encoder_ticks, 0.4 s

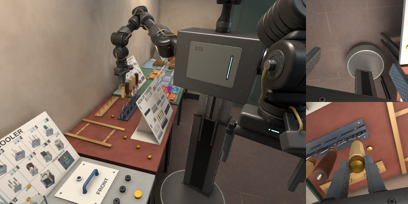R joints 60 130 -90 136 -60 -3 -2, 82 -571 270, 0 0 -100, 99 14 0, 24. L joints 129 21 -129 85 -71 38 147, 581 252 465, 0 0 -100, 0 -100 0, 110. Torso joints 837. Camera 917 219 747, -74 -48 -47, -56 83 3
2727,3527,1028,3598,1364,2016,2022,24,3515,2288,585,3012,1236,2477,3725,110,837

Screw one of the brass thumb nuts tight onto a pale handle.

2711,3527,1025,3597,1383,2015,2636,0,3514,2288,585,3012,1237,2477,3726,110,838
